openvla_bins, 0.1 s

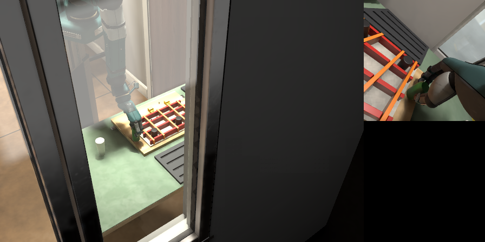R -196 41 1786, -1 77 64, 53 54 -65, 24, tips 15 27 124, 24 65 125, 7 66 125. Base. Camera 1257, 1 -75 -66

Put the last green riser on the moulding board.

128 128 128 128 128 128 29 128 123 129 128 131 129 128 131 129 128 128 128
